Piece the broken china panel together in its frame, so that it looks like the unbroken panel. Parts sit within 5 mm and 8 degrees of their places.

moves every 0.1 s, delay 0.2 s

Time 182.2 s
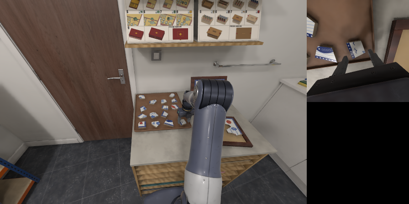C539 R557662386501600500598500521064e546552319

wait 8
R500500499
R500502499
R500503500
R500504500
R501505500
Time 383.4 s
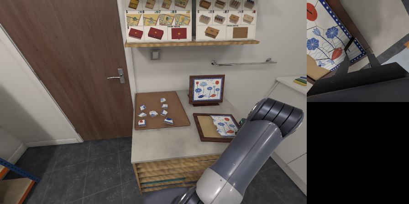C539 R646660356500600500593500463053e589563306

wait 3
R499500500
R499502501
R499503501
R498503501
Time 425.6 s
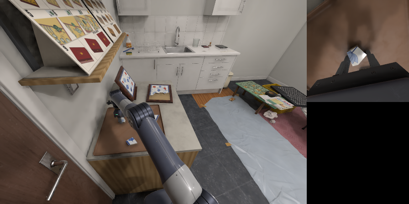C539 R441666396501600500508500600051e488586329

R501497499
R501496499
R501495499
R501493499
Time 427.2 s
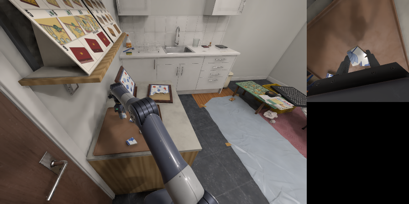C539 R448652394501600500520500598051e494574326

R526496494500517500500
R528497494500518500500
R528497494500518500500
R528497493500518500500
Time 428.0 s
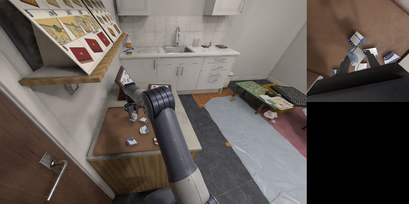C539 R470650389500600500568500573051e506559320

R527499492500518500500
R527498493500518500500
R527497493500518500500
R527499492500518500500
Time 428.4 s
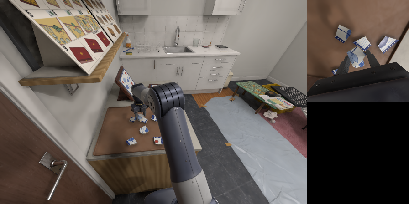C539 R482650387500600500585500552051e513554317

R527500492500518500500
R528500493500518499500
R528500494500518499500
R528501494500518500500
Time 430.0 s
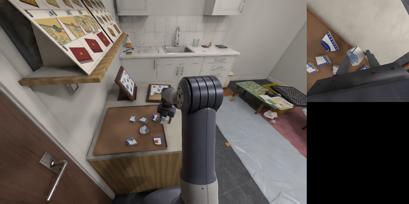C539 R523651378501600500590499457051e531544309

R504499498
R502500499500501500500
hold
hold
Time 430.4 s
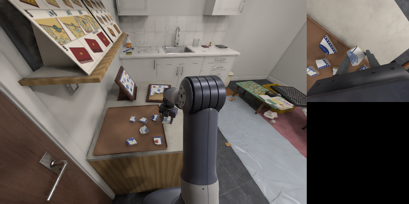C539 R525651378501600500589499454051e532544309

R500499499
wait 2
B500494500
B499482500
B498467500
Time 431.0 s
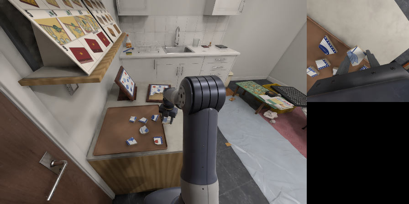C539 R525651378501600500589499454051e533544309

B497455500
B497447500
B497443501
B497443501
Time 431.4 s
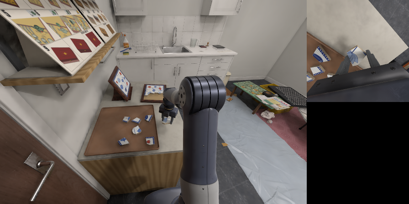C539 R525651378501600500589499453051e532544309

B497450500
B498459500
B499471500
B499485500
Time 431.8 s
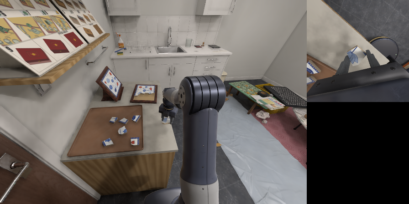C539 R525651378500600500589499454051e531544309

B500495502
B500496507
B500492514
B500487521
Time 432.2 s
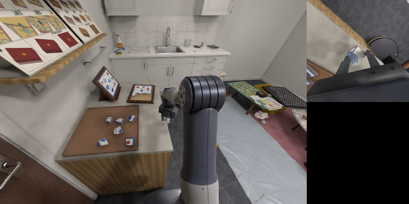C539 R525651378501600500589499454051e532544309

B500482527
B501479533
B501475540
B501472545
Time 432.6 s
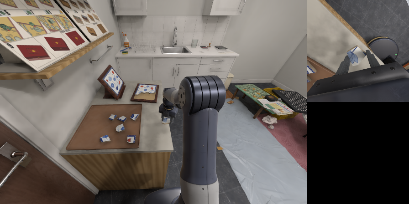C539 R525651378501600500589499454051e532544309

B501468550
B502465556
B502462560
B503459564
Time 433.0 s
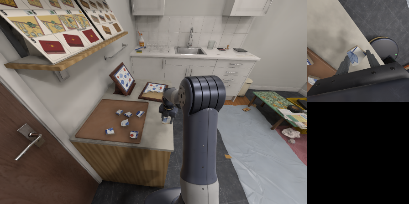C539 R525651378501600500589499454051e532544309

B503456569
B503454574
B503452577
B504451578
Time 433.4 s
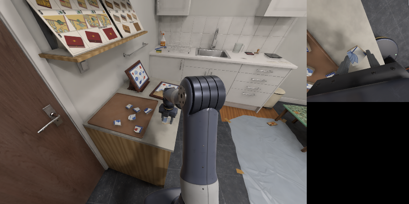C539 R525651378501600500589499454051e532544309

B504449581
B504447583
B504448581
B504447584
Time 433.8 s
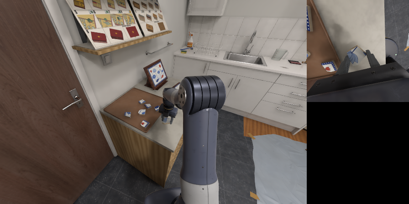C539 R525651378501600500589499454051e532544309

B504448584
B504448583
B504448582
B503450579
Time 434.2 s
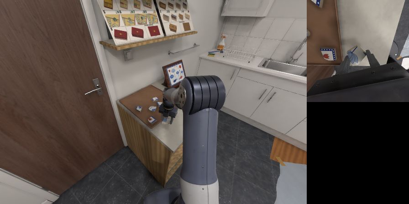C539 R525651378501600500589499454051e532544309

B503451578
B503453575
B503455571
B503456569
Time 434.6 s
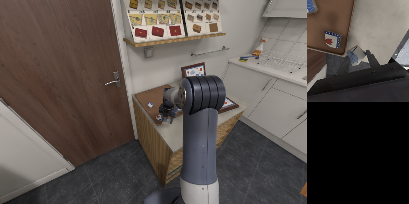C539 R525651378501600500589499454051e532544309

B503459564
B502462560
B502465555
B501469549
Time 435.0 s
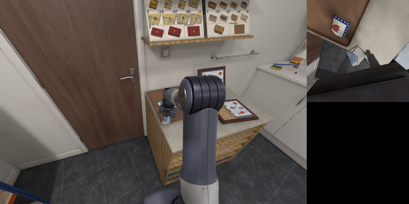C539 R525651378501600500589499454051e532544309

B501472545
B501476538
B501480531
B500484525
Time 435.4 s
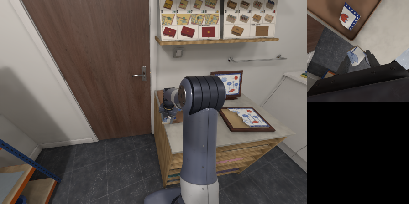C539 R525651378501600500589499454051e532544309

B500488519
B500492513
B500496506
hold
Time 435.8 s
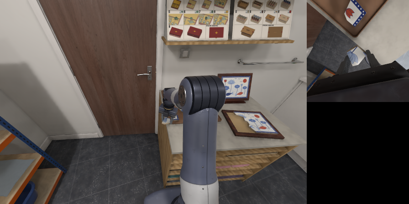C539 R525651378501600500589499454051e532544309

hold
hold
B501495499
B505483498
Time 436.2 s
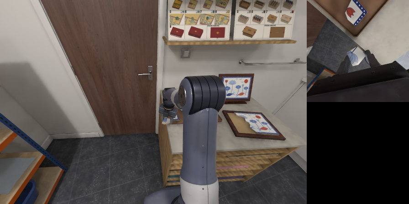C539 R525651378501600500589499454051e532544309

B509469496
B512457495
B514450494
B515446493
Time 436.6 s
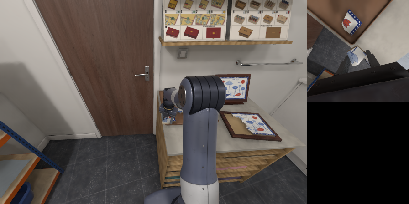C539 R525651378501600500589499454051e532544309

B515447493
B514452494
B511460495
B508472496
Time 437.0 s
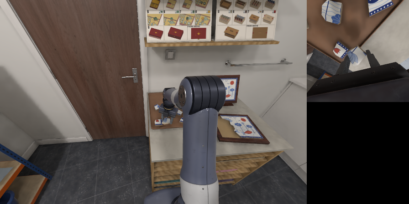C539 R525651378501600500589499454051e531544309

B504487498
hold
hold
hold
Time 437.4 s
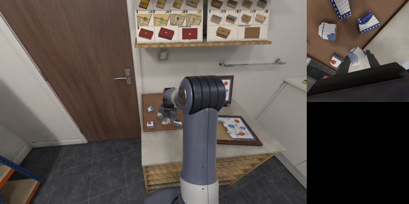C539 R525651378501600500589499454051e532544309

hold
R503499500500501500500
R505499500500503500500
R509499500500505500500
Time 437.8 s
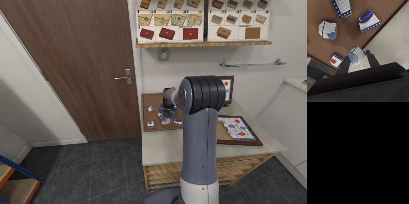C539 R525651378501600500588499453051e532544309

R513499499500507500500
R517499500500509500500
R521499501500512500500
R527500501501515500500
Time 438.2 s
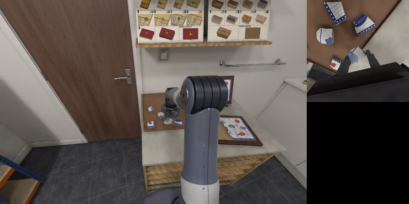C539 R530651378501600499583499444051e534544309

R532500501501517500500
R533500501500518500500
R534500501500518500500
R534499502500519499500
